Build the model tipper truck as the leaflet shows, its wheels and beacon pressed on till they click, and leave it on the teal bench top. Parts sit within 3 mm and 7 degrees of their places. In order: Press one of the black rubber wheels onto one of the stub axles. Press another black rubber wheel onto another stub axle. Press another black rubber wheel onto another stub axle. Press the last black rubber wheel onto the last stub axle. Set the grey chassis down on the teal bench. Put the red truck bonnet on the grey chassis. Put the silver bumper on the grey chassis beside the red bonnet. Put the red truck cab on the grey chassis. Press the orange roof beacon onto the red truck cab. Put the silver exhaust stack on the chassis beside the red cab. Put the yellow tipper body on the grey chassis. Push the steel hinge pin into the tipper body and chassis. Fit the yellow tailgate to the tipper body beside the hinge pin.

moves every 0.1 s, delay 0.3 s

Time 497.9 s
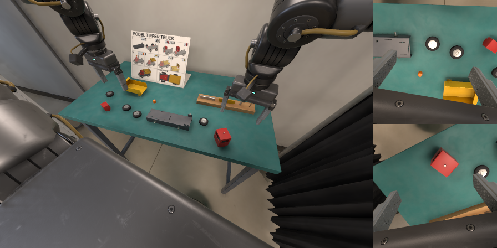C552 R548581322500600500411500546110e593502281 L427579362500600500411500546110e389495314 E528552

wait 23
L498500499500499499500
L497501498500499498500
L495502498500498497500
L493503497500498496500e489506492
L493503497500497494500
L493504495499497493500
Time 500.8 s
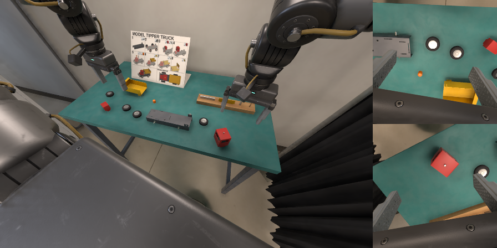C552 R548581322500600500411500546110e593502281 L426579362502600500411502545110e386496313 E528552

L493506495499497492500e481514490
L493508495499497492500
L495509495499497490500e480518488
L498511494499498489500
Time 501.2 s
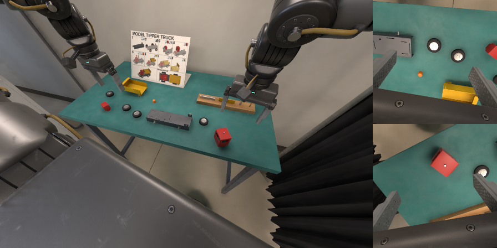C552 R548581322500600500411500546110e593502281 L423581360512599500409511541110e380501309 E528552

L501513494499499488500
L505514493499499487500e479530492
L509516494498500486500
L514516494498501485500
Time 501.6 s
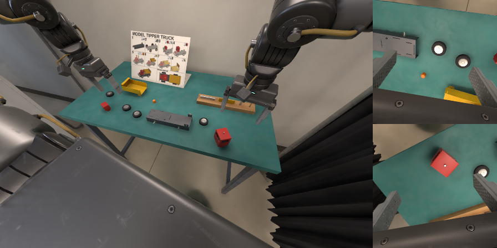C552 R548581322500600500411500546110e593502281 L422585358526596499411525538110e371510305 E528552

L519517495498502485500e486540500
L525515496498504484500e489542503
L531515496498506484500e493543508
L535512496498507484500e497541512
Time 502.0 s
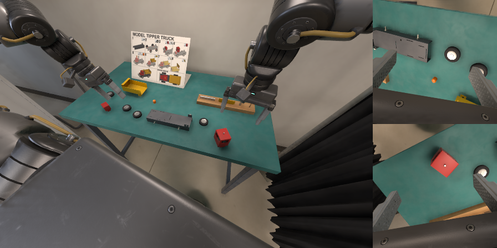C552 R548582322500600500411500546110e593502281 L427592356545589497418543538110e364524303 E528552

L540510496499509485500e501539516
L545506497500510485500
L549505495500512486500
L550500495500513487500e515531528
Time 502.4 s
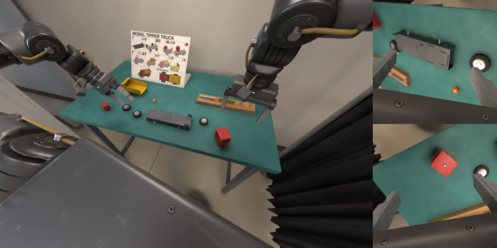C552 R548581322500600500411500546110e593502281 L441597354563577489434560544110e363540308 E528552

Re501498501 L551498493500514488500e520527532
L550497493501515491500e524518533
L549496491502515494500e527511535
L547496490503516497500e531504536
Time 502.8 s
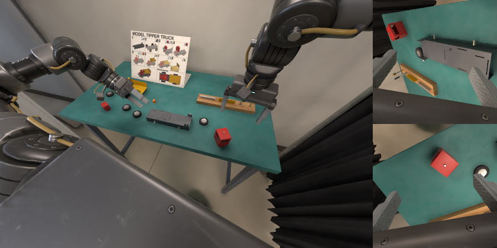C552 R548582322500600500411500546110e593502281 L460598352573565477454571554110e368553318 E528552

L541497490503514500500e531497534
L537498491504514503500e533490532
Re501500500 L532499491505513505500e534484530
L525500493507512507500e533479526
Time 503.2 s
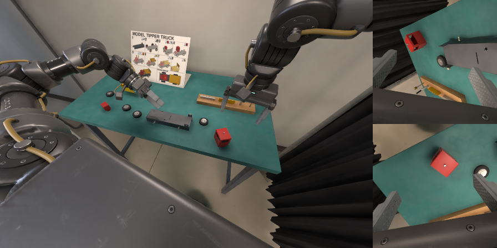C552 R548581322500600500411500546110e593502281 L478596349570562464470571564110e380555332 E528552

L520500495508511509500e533473523
L514502498509509511500e532469519
L508501502510508513500e531466516
L503500505510506514500e529463511
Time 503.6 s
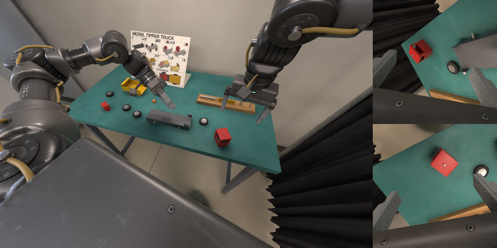C552 R548581322500600500411500546110e593502281 L489597346557571459476562574110e393547343 E528552

L498500508511505514500e527463507
L493498512512503514500e524462503
L489496514512502514500e522462500
L486495516512501514500e521463497
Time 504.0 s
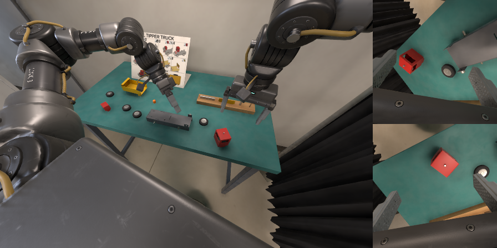C552 R548581322500600500411500546110e593502281 L491596348539585465473547584110e405533348 E528552

L485493516512500514500e519465495
L484491517511500513500e517467493
L484490516510499512500e514471492
L484489515510499510500e512474492
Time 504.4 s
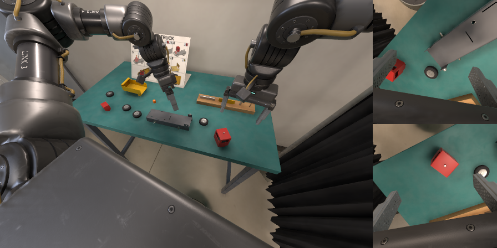C552 R548581322500600500411500546110e593502281 L486595354521596480468527591110e412519347 E528552

L485489513509498509500e509477492
L487490511507499507500
L489492510506499506500e507484493
L492493507505499505500
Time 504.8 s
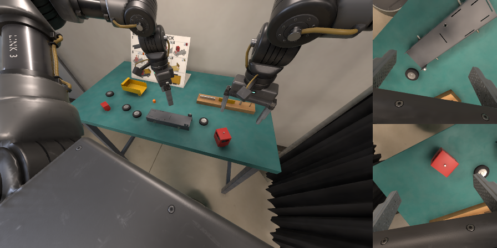C552 R548581322500600500411500546110e593502281 L479591360508599493464510593110e417508344 E528552

L494495505
L497497502502499502500
hold
L500500500
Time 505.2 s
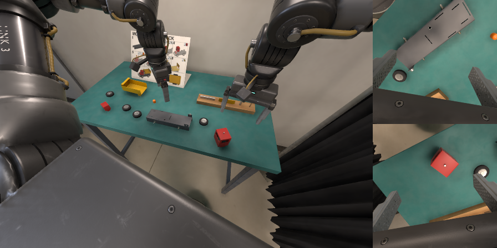C552 R548581322500600500411500546110e593502281 L476588363501600499462501592110e419503342 E528552

hold
hold
L510504499500504500462
L521508499500508500500
L534513498500513500500e532500509
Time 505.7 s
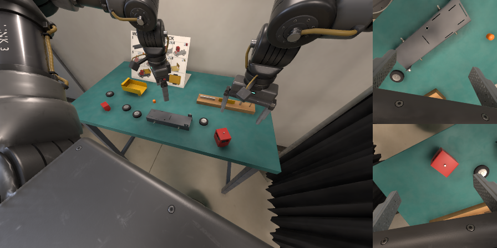C552 R548581322500600500411500546110e593502281 L475588364500600500461500592110e419503342 E528552

L542516497500515500500
L547517495500517500500
L547517495499517499500
L546517496500517499500e545506507
